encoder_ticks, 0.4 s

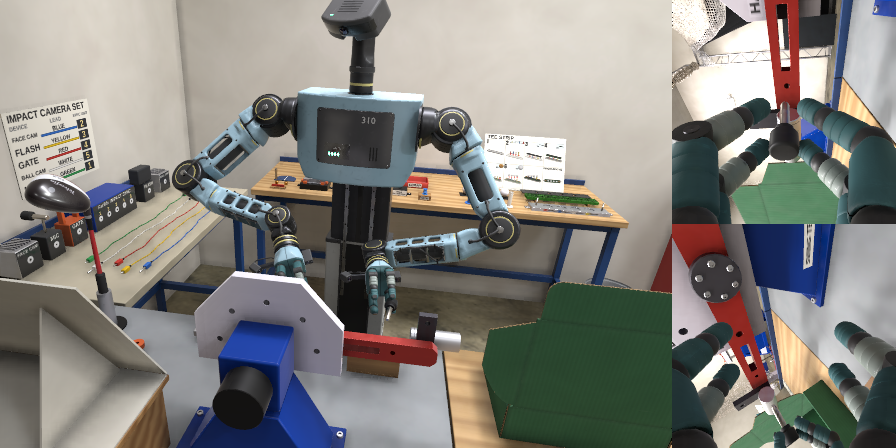R joints 30 48 -76 125 -15 -48 -95, 452 -42 989, 76 44 -48, -54 2 -84, 75, tips 19 -46 131, 19 45 131, -19 45 131, -19 -45 131. L joints 29 37 -97 113 118 101 -80, 417 135 1003, 98 21 2, 0 9 -100, 19, tips 19 17 131, 19 -18 131, -19 -18 131, -19 18 131. Torso joints 823. Base. Camera 1203 190 1513, -90 -19 -39, -22 97 4
2393,2596,1188,3471,1882,1501,967,75,19,-46,131,19,45,131,-19,45,131,-19,-45,131,2382,2466,943,3334,3388,3196,1141,19,19,17,131,19,-18,131,-19,-18,131,-19,18,131,823,0,0,2048

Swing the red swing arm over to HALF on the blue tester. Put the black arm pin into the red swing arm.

2460,2744,1239,3554,2310,1341,997,75,18,-46,131,19,45,131,-19,45,131,-19,-45,131,2378,2175,1041,3078,3422,3195,1108,19,19,17,131,19,-17,131,-19,-5,126,-19,5,127,823,0,0,2048
